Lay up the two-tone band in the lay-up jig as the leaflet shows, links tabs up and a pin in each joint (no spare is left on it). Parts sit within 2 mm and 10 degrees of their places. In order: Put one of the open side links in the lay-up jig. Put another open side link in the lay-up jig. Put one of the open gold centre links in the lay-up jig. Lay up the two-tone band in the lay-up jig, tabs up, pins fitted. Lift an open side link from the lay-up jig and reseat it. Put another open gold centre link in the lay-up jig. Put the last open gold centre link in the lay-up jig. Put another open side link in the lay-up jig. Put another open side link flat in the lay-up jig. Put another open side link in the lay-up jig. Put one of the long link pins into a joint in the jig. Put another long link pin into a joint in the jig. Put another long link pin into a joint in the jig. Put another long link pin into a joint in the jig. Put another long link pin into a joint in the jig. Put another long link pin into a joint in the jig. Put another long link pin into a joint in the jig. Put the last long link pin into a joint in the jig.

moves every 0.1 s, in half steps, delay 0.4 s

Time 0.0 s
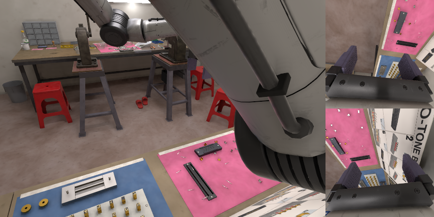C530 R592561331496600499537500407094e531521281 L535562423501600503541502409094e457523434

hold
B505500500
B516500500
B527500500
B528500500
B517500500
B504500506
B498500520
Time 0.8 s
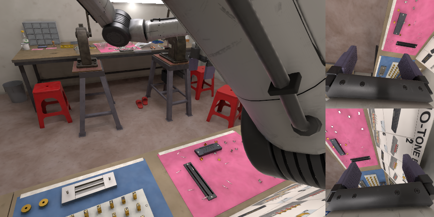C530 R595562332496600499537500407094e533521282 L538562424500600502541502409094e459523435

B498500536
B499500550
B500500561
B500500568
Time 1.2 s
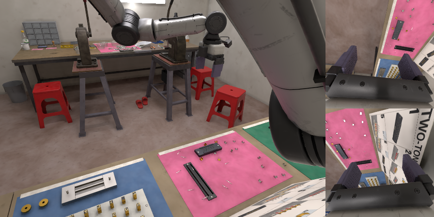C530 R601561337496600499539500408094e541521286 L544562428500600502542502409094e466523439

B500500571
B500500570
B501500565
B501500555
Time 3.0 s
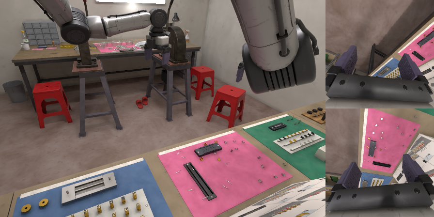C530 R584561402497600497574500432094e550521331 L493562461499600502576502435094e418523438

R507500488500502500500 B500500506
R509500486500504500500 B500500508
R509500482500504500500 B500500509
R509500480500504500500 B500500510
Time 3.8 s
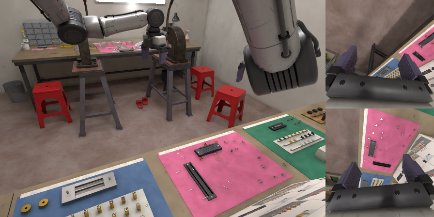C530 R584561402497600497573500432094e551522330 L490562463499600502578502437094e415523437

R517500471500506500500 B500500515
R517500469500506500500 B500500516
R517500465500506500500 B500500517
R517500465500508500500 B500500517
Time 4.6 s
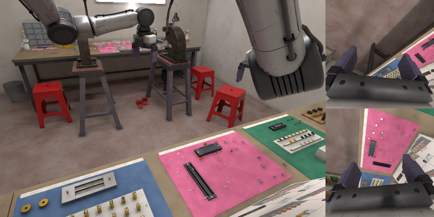C530 R584561402497600498574500432094e554524330 L478562466499600502583502444094e406523434

R522500457500508500500 B500500522
R522502457498508500500 B500500522
R522500455498510500500 B500500523
R522500453500510500500 B500500523
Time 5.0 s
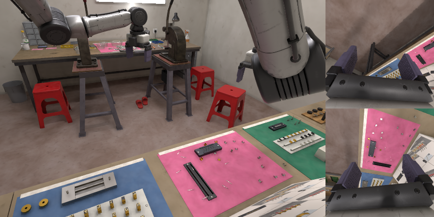C530 R584561402497600498573500432094e555525329 L471562468499600502586502448094e400523432

R524500453500510500500 B500500523
R526500453500510500500 B500500524
R524500453500510500500 B500500525
R524500451500510500500 B500500525
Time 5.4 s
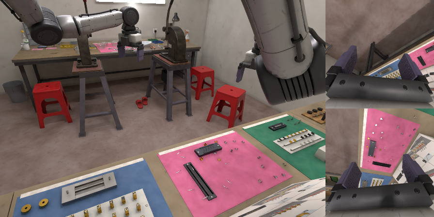C530 R584561402497600497573500432094e557525328 L461562469499600502589502454094e393523429

R524500451500510500500 B500500525
R526500451500510500500 B500500525
R526500449500510500500 B500500525
R526500449500510500500 B500500525
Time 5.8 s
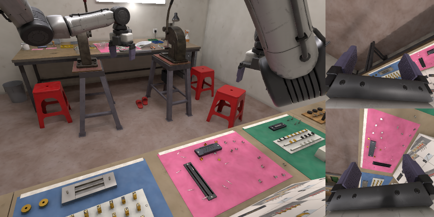C530 R584561402497600497573500432094e559526328 L452562470499600502592502461094e387523425

R526502449500510500500 B500500525
R526500451500510500500 B500500526
R524500449500510500500 B500500526
R524500451500510500500 B500500525
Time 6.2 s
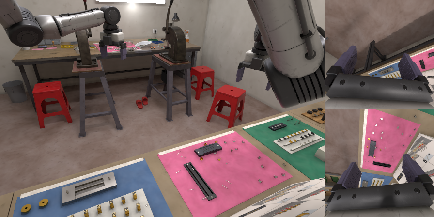C530 R584561402497600498573500432094e561525327 L441562470499600502595502468094e380523421

R526500451500510500500 B500500525
R526500453500508500500 B500500525
R524500453500508500500 B500500524
R524500451498510500500 B500500524
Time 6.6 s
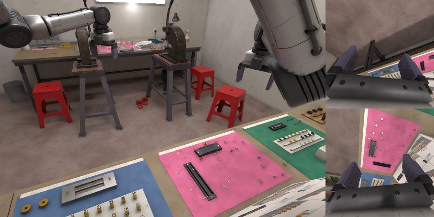C530 R584561402497600498573500432094e563524326 L430562470498600502597502475094e373523415

R524500453498510500500 B500500523
R522500455500510500500 B500500523
R522500455500508500500 B500500522
R522500457500508500500 B500500522
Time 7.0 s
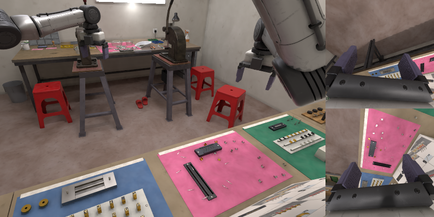C530 R584561402497600498574500433094e565523326 L420562469498600502598502482094e367523410

R520500459500508500500 B500500521
R520500459500508500500 B500500521
R520502459500508500500 B500500520
R520500463500508500500 B500500519
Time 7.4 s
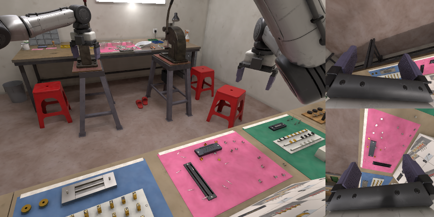C530 R584561402497600497574500432094e566522326 L411562467498600502599502489094e362523405

R518500465500508500500 B500500518
R517500467500506500500 B500500517
R515500467500506500500 B500500516
R515500469500506500500 B500500516
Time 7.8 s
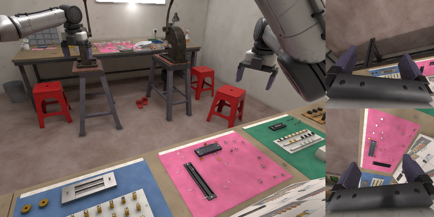C530 R584561402497600498574500432094e566520326 L402562464498600502600502496094e357523399

R515500471500506500500 B500500515
R513500473500506500500 B500500514
R513500475500506500500 B500500512
R513500477 B500500511
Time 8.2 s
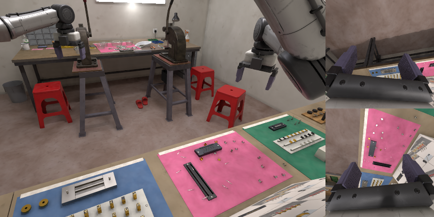C530 R584561402497600498574500432094e566519326 L395562462498600501600502501094e354523395

R511500479498504500500 B500500510
R509500484 B500500509
R507500486500504500500 B500500508
R507500486 B500500507
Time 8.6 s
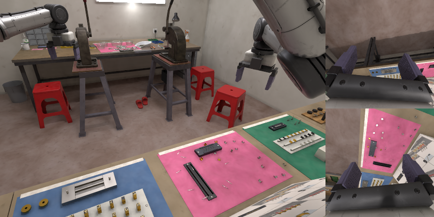C530 R584561403497600498573501432094e566519326 L390562460498600501600502505094e351523391

R505500488500502500500 B500500506
R506500492 B500500505
R504500494 B500500504
R502502496500502500500
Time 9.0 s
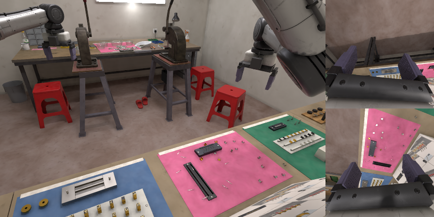C530 R584561403497600497574500432094e566518326 L386562458498600501600502508094e349523388

hold
R500500498
hold
hold
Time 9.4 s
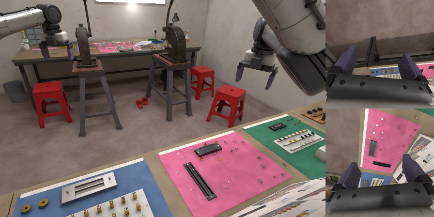C530 R584561403497600497574500433094e565518326 L384562457498600501600502509094e348523387

hold
R500502500 L500502500
R500510500e500510500 L500510500e500510500
R500524500e500524500 L500524500e500524500
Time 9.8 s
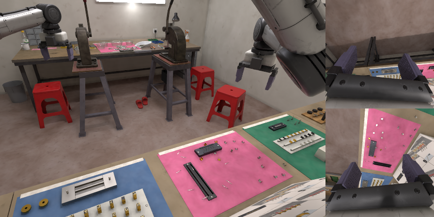C530 R584561402497600497574500432094e565518326 L384562457498600501600502509094e348523387

R500536500e500538500 L500536500e500538500
R500546500e500544500 L500546500e500544500
R500556500e498548500 L500556500e502548498
R500550500e498546500 L500550500e502546498
R500546500e498544500 L500546500e500544500
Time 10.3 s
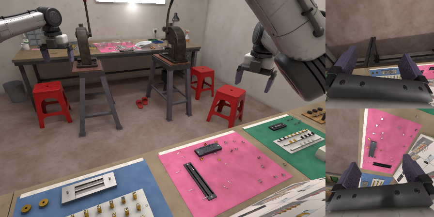C530 R584565402497600497574500432094e565520326 L384566457498600501600502509094e349525387

R500542500e500542500 L500542500e500542500
R500542500e500542500 L500542500e500542500
R500540500e500540500 L500540500e500542500
R500538500e500540500 L500538500e500540500
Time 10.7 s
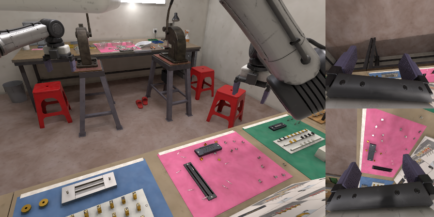C530 R584576402497600497574500432094e565530326 L384577457498600501600502509094e349535387

R500538500e500538500 L500538500e500540500
R500540500e500540500 L500540500e500540500
R500540500e500540500 L500540500e500540500
R500536500e502540500 L500536500e498538502
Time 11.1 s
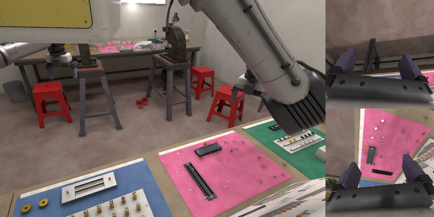C530 R584585402497600497574500432094e565539326 L384586457498600501600502509094e349544387

R500528500e504538500 L500528500e496538502
R500516500 L500516500
hold
hold
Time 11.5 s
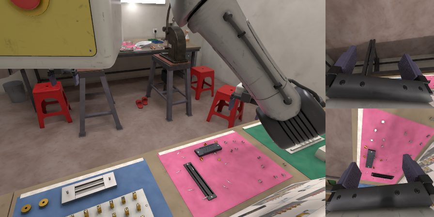C530 R584593402497600497574500432094e565548326 L384594457498600501600502509094e349552387

hold
hold
R500502500500500500460
R500508500500496500460
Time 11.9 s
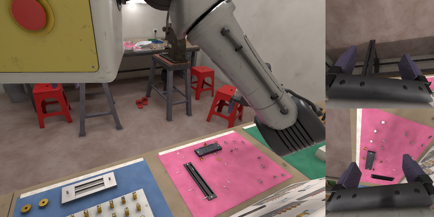C530 R584596402497600497574500432094e565553326 L384597457498600501600502509094e348557387

R502518500500490500460
R504534498500482500500
R504546498500476500460
R504556498500474500460
R504558500500472500460
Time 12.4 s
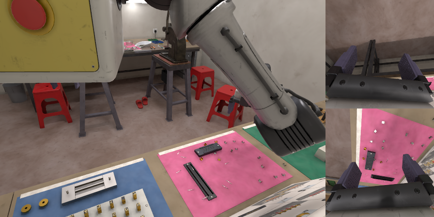C530 R584597402497600497574500433094e565553326 L384597457498600501600502509094e348557387

R504558500500470500460
R506558498500470500468
R504558496502470500500
R504558496502470500500
